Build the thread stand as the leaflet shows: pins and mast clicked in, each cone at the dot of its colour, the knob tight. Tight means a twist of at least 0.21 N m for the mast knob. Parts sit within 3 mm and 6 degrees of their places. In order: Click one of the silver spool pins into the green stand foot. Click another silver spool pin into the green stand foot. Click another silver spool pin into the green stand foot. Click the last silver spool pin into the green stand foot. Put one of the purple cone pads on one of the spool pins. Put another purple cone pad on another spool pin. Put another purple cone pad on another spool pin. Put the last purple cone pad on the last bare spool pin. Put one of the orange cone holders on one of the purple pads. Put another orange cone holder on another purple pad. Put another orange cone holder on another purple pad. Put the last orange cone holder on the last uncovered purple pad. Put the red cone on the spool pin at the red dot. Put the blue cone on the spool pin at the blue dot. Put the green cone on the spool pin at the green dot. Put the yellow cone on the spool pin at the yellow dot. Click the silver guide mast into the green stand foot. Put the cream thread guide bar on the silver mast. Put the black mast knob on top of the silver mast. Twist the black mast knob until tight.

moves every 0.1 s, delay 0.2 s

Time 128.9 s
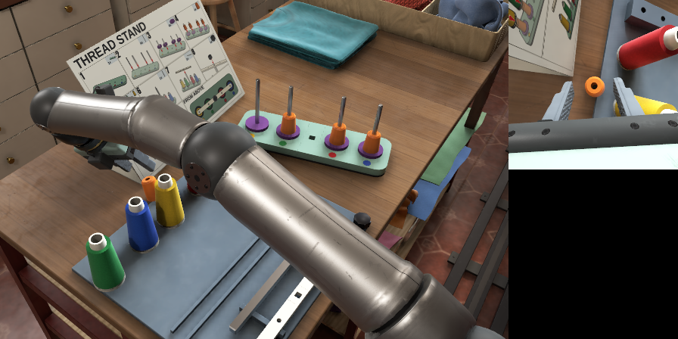C542 R444670435543584532589467468052e492602367

R504510499
R506518498
R508523498
R507521498
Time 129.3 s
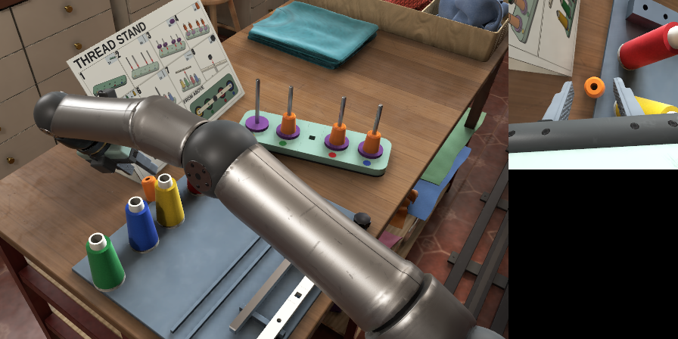C542 R445673435543584532589467468052e492602367

R505516498
R503510498
R502506499
R501503499
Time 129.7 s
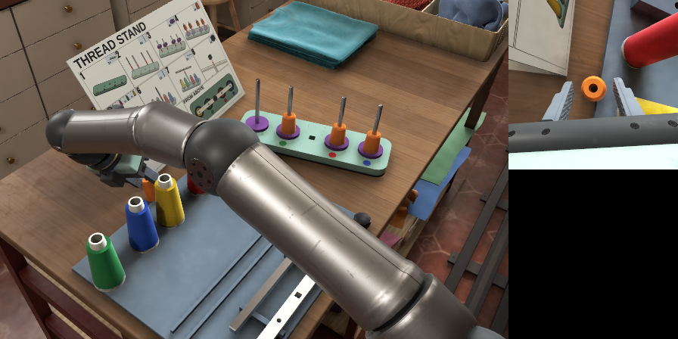C542 R448681434543584532589467468052e493601368

hold
R500501500
R500500500500500500460
R500500500500500500460
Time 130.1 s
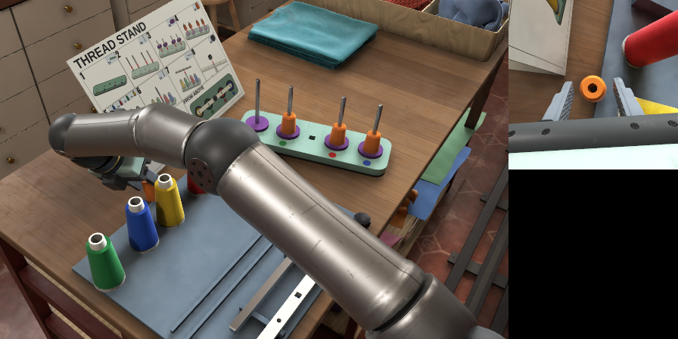C542 R448682434543584532589467468052e493601368

R500500500500500500463
hold
R500499500
R500494500
R500488500
